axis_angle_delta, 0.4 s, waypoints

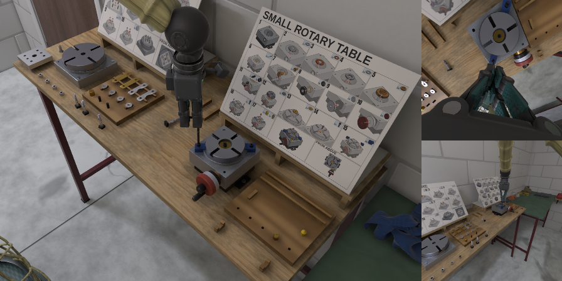R 659 -477 1041, 0 0 -100, -80 -60 0, 4. Base. Camera 181 -946 1650, 53 45 -71, 65 -76 0

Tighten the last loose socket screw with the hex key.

position: 0.5 0.2 -0.1; rotation: 0.00 0.01 -1.00 17.3; gripper: 0.0
base: 0.0 0.0 0.0
